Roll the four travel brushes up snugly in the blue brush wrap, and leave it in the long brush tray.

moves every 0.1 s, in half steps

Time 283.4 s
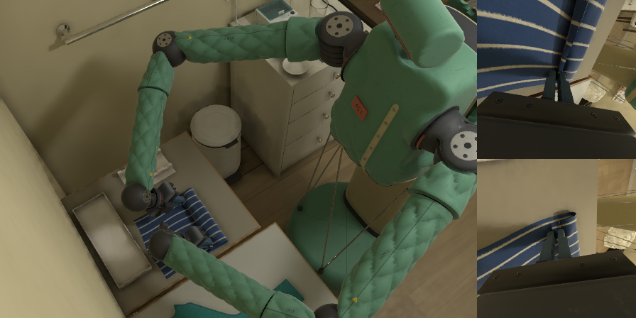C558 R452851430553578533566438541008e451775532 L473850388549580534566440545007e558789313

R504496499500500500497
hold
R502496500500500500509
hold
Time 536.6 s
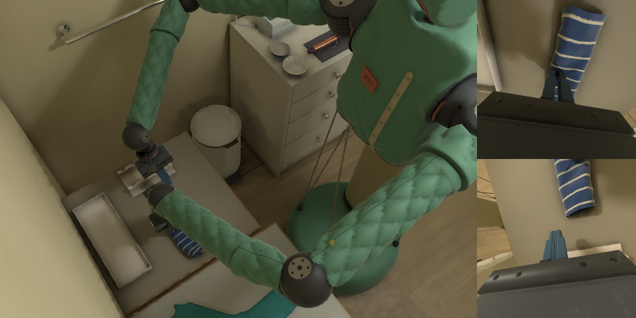C558 R446840442534590473416516449000e465751569 L445846400497600501583502555008e538744329

L502498498
hold
hold
hold
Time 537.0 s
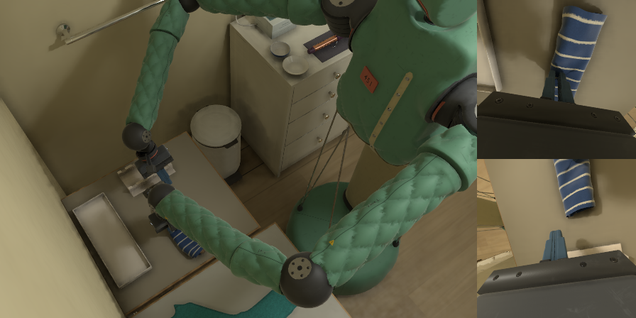C558 R446840442534590473416516449000e465751569 L445846400497600501583502555008e539744329

hold
hold
hold
hold
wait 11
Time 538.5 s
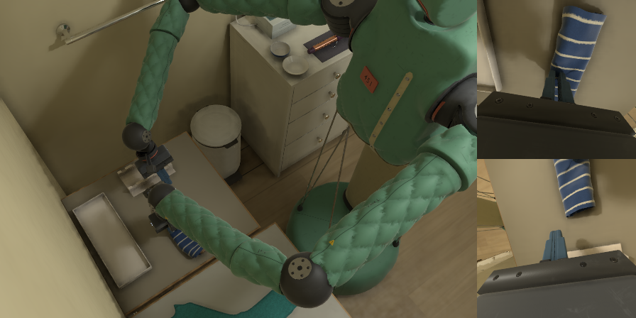C558 R446840442534590473416516449000e465751569 L445846400497600501583502555008e539744329

hold
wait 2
R504494491502500502509 L502492498
R504490482503498505522 L504482499502500502500
R504486472505498507500 L505472497
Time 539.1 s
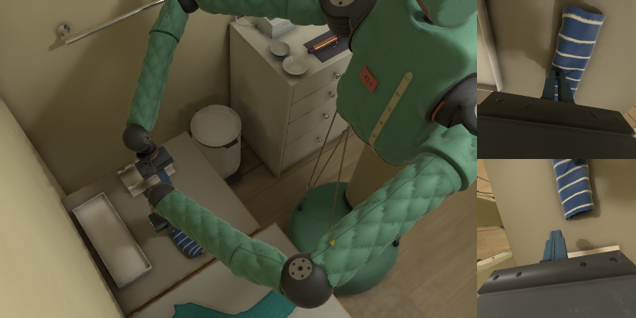C558 R446840440533591474416516449000e464751568 L445846400497600501583502555008e539744328

R504486466506498510534 L508466494504500501500
R506490464508498512500 L510468490506500501500
R508494463508498512511 L516472485509500504500
R511496461508500512500 L520474476511500505500
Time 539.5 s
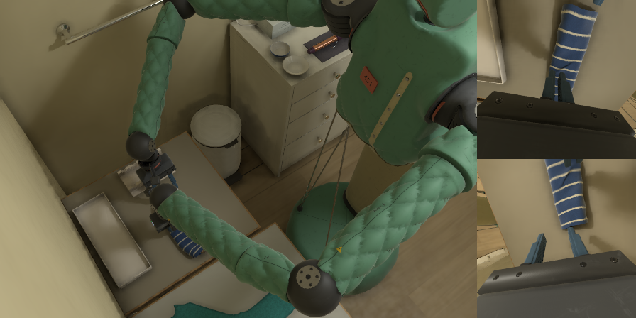C558 R447838432526594479415512448045e461751561 L447839398494600506583501556008e543742323

R511498461509500512510 L524476467513500505500e533502462
R511498461509498512500 L528478457513498505500
R513498462508498512510 L532478450514500503500
R513496462507500514500 L532484448514500503500
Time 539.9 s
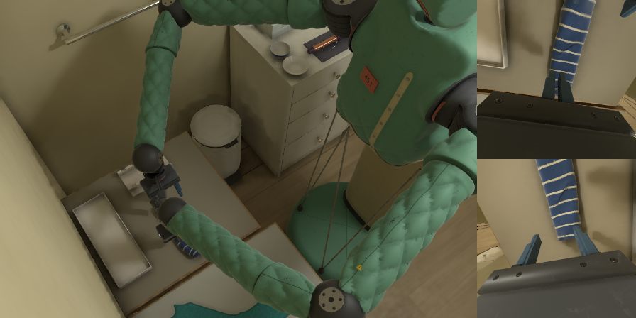C558 R449838425518597485415508448064e458752552 L452835390491599514583499556008e553741311

R513496462509500514510e482500443 L531488446513500505500
R512496464509498512500 L528492447513500505500
R512498466508498512507 L525494452514498503500e544516469
R511500468508500512500 L522496456514498503500e543516473
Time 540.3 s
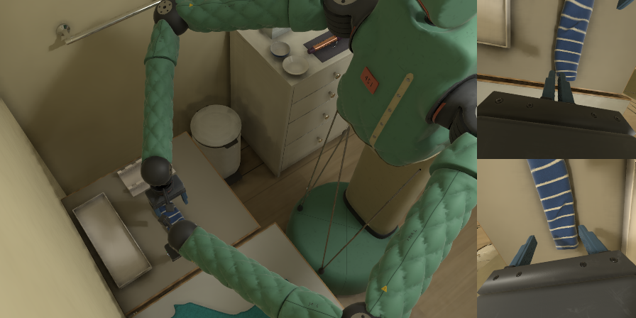C558 R451838417509599491415503448082e455751542 L458834378488596524583496556008e566742301

R511500468508500512500 L520498455513500505500e543522475
R513508468508498510500 L523498454515500506500e547526474
R513518472506500508500 L523498454515498506500
R511518478505500505500 L520498455513498505500
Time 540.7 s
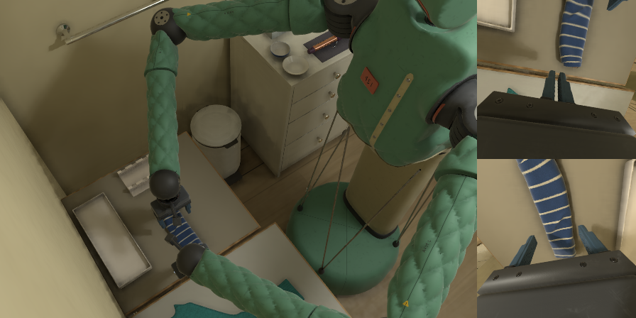C558 R454841409501600497415499448082e453753532 L463834367484592535582493556008e578745293

R509514488505500505500 L522500456513500505500
R506508493 L519496461511500505500
L514496474507498504500
L507496487
